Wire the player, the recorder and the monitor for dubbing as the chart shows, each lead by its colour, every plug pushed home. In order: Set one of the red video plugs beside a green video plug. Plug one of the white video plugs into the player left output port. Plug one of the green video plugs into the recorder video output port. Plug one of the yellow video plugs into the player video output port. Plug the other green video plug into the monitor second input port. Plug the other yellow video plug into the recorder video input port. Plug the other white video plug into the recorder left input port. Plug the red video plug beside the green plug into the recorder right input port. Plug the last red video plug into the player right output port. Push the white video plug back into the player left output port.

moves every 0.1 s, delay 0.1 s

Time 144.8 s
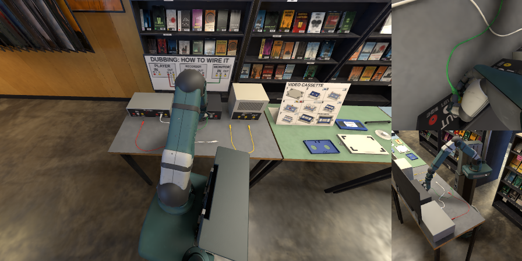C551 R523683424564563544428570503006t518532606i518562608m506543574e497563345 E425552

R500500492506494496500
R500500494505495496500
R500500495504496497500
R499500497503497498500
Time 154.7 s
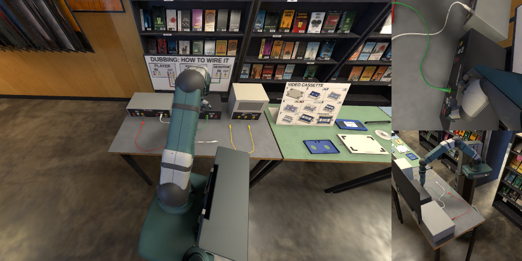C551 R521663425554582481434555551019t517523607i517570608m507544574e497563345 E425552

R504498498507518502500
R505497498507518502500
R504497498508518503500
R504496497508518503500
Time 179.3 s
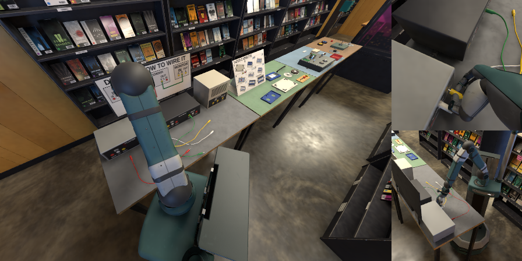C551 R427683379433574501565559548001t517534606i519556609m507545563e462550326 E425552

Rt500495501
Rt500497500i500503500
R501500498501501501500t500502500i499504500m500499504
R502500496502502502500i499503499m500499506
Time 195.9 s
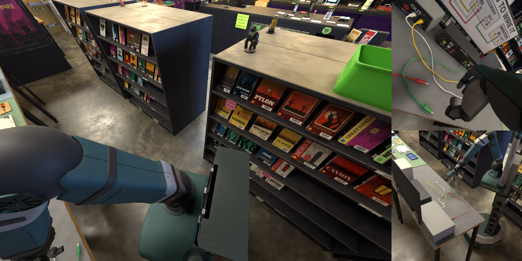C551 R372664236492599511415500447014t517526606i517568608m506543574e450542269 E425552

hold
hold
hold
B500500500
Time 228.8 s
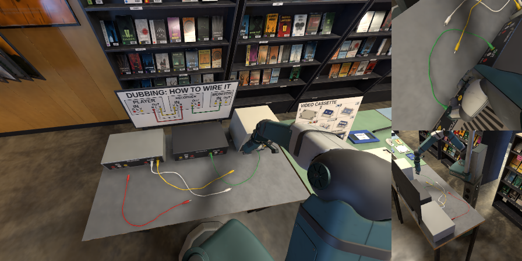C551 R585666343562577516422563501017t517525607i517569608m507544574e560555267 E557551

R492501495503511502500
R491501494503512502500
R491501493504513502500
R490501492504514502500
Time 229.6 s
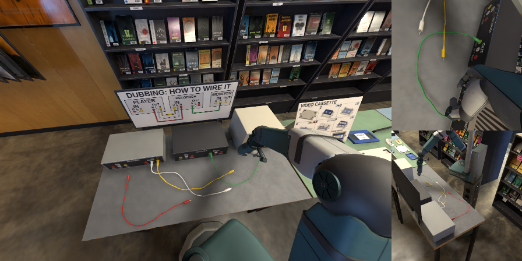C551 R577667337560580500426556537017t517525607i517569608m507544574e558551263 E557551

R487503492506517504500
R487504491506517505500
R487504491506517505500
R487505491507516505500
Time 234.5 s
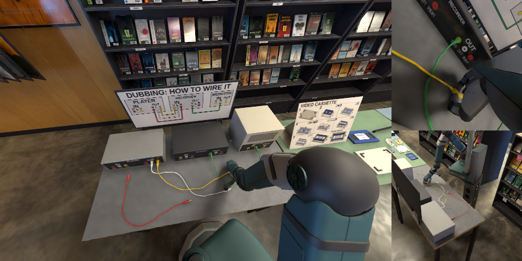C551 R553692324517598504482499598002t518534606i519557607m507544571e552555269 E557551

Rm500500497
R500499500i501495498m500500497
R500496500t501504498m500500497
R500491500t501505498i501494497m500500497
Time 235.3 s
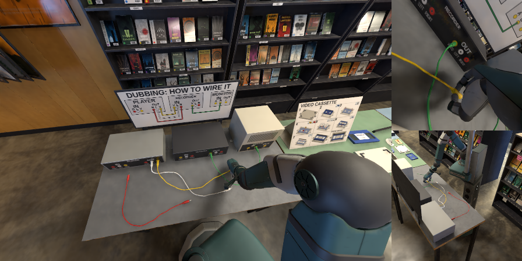C551 R553688324517598504482499598001t518534606i519556608m507544564e552552265 E557551

R497488501498495497500
R495488502497494497500
R494489502497494497500
R494489503496493496500
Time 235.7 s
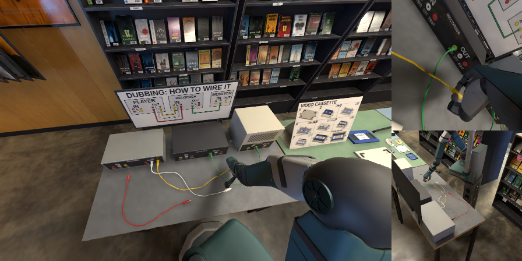C551 R552683324521598502475503597001t518534606i519556608m507544563e551549261 E557551

R494489503496492496500
R493489503496491496500
R492489503496491496500
R492489503496490495500
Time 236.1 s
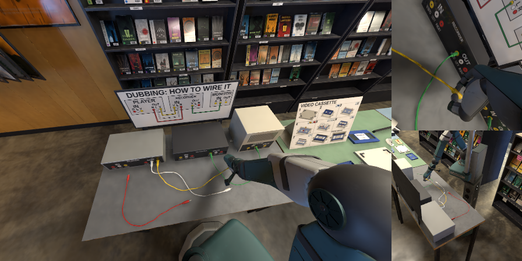C551 R550678325527596500464510593001t518534606i519556608m507544563e550547258 E557551

R491490503495489495500
R489490503495489495500
R487490504495489496500
R485489505495488496500
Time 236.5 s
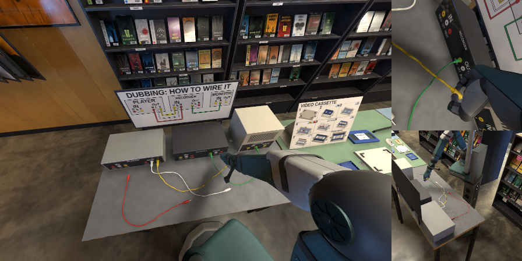C551 R547675326533595498453518587001t518534606i519556608m507544563e548545255 E557551

R483490504495487495500
R480490504495486495500
R478490505495486496500
R476490506495486496500
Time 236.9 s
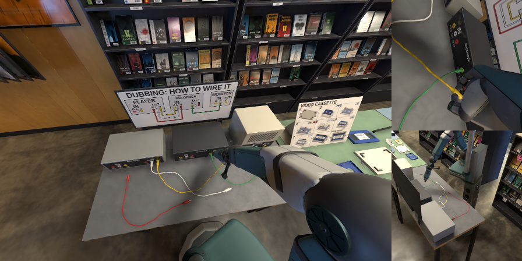C551 R539670328540592498438528573001t518534606i519556608m507544563e545545254 E557551

R475491506495485496500
R474492505496485496500
R473494503496484496500
R472496502496484496500
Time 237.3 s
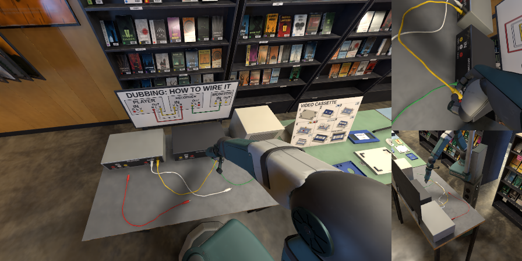C551 R530666331546589502427537557001t518534606i519556608m507544563e542546255 E557551

R473498501496484496500
R474499500496484496500
R476500499496484496500
R477502499496483496500
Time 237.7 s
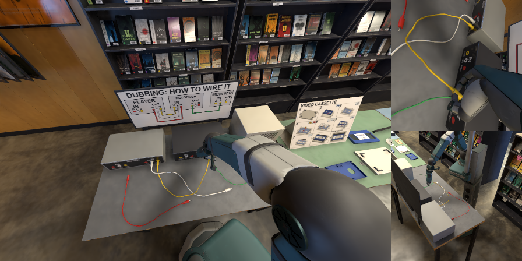C551 R521665332550586507419544539001t518534606i519556608m507544563e537547257 E557551

R478503498497483496500
R478503497497484496500
R478502496497485497500
R478502496498484497500
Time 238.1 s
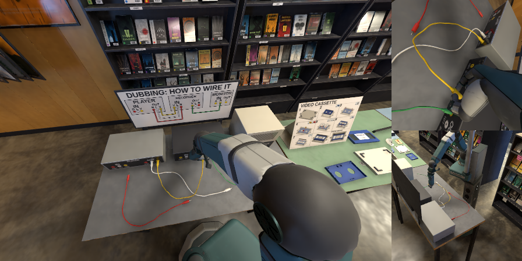C551 R511666331553583516415551515001t518534606i519556608m507544563e532550259 E557551

R478503496498484497500
R478504497498485497500
R478504497498487498500
R479505497498489498500
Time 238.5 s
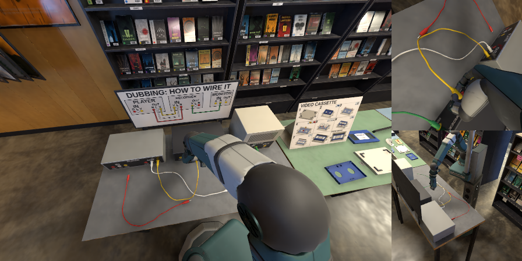C551 R502667330552581525417555495001t518534606i519556608m507544563e528552260 E557551

R479506498499491499500
R479508498499494500500
R481509498
R483509497
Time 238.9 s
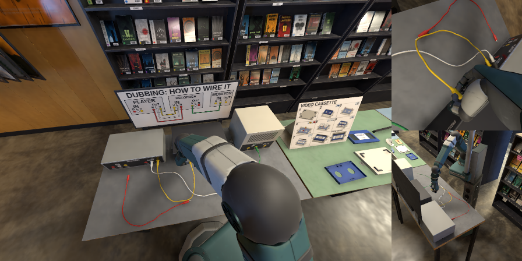C551 R494670330551581530419557485001t518534606i519556608m507544563e523555262 E557551

R485510497
R487511498
R488512498500501501500
R489511498
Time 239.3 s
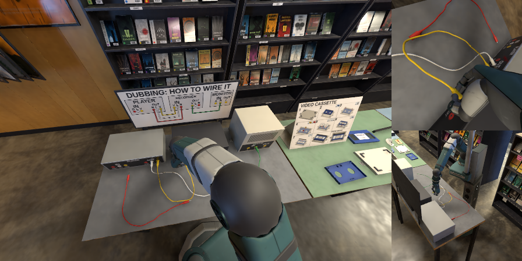C551 R487675329550581529419556485001t518534606i519556608m507544563e519558263 E557551

R490510499500501501500
R492511500500501501500
R493511502500501501500
R495510504500501501500
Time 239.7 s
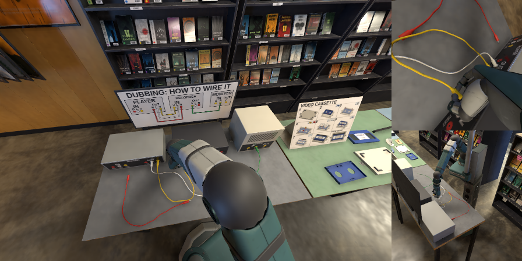C551 R484678329550582529418555486001t518534606i519556608m507544563e516561265 E557551

R495508506501501501500
R496507508501501501500
R496506509501501501500
R497505509
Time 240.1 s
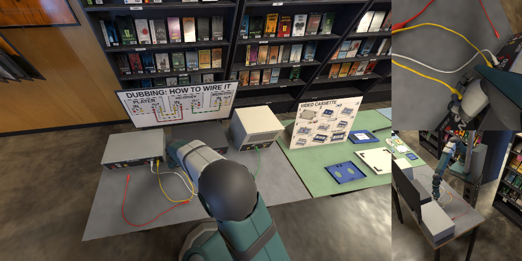C551 R482683332550582529417555488001t518534606i519556608m507544563e515564267 E557551

R499503505
R500501502
hold
hold
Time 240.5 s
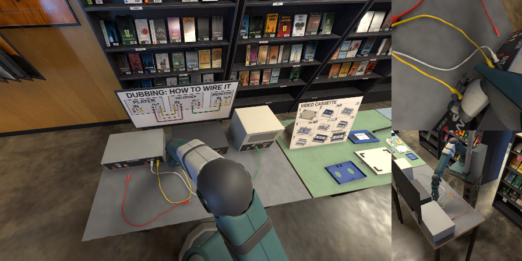C551 R481684334550582529417555489001t518534606i519556608m507544563e514566269 E557551

hold
R500499500501501501500
R500499500503502502500
R501498501504502503500
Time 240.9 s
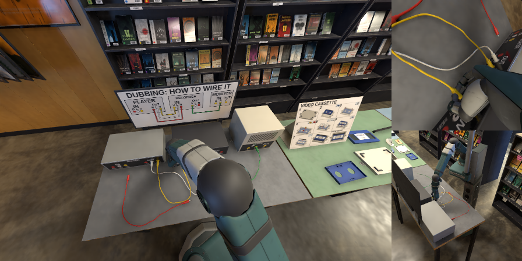C551 R481684334549582529416554490001t518534606i519556608m507544563e514566269 E557551

R501498501505502504500
R500499501506503504500
R500499502506503505500
R500500502505502504500
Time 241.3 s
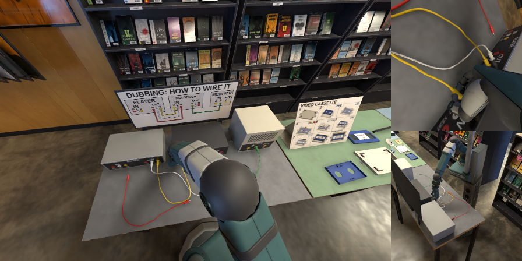C551 R481683334546582533413550497001t518534606i519556608m507544563e515564267 E557551

R500500501503502503500
hold
R500500500
hold
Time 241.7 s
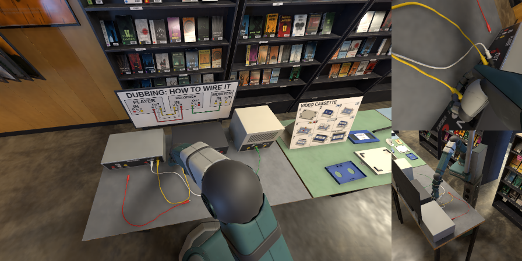C551 R481683335544583535412547501001t518534606i519556608m507544563e516563267 E557551

hold
R500500501
R500501501
R500501502
hold
R500500502
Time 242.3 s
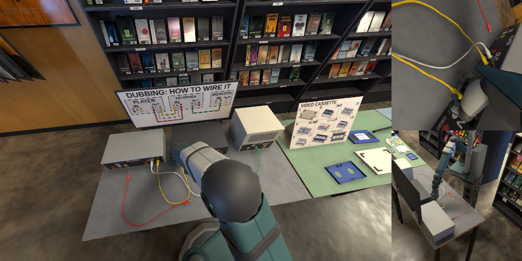C551 R481684336544582535412547501001t518534606i519556608m507544563e516563267 E557551

hold
R500500502
R500499502
R500499502
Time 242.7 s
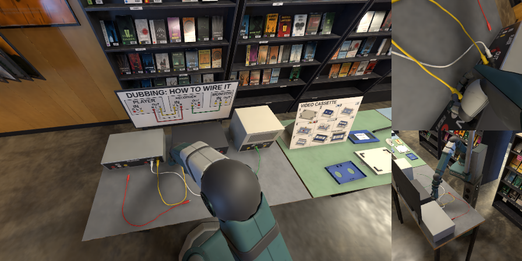C551 R481684336544582535412547501001t518534606i519556608m507544563e516564267 E557551

R500499502501500500500t500504499i501494496m500501500
R501500502
R501500502500500500500
hold
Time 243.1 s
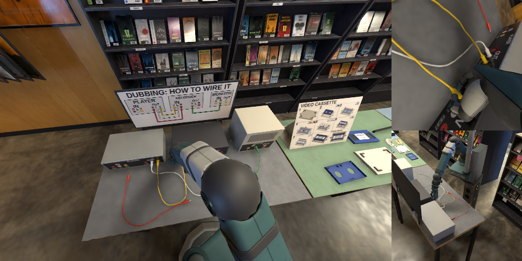C551 R481684337544582536412547501002t518533607i519556608m507545563e516564268 E557551

hold
R499499501t500505498i501493496
R499499501501499500500t500507497i501492495
R498498501
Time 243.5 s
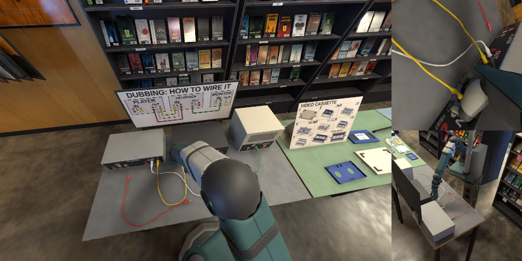C551 R481684337544582536412547501002t518533607i519556607m507545563e516564268 E557551

R498498502501498500500
R498498502501496499500
R499499503501495498500
R499500502501494498500
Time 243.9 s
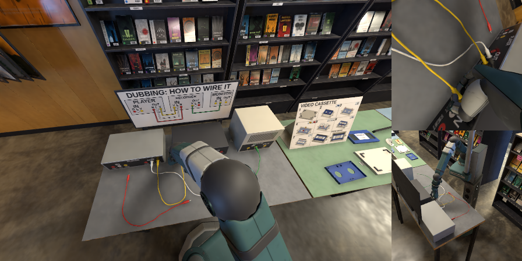C551 R480683337543582538412548498002t518534606i519556607m507545563e516564268 E557551

R498500502501494498500
R498499502501495499500
R498499503501496499500
R499499503501497500500
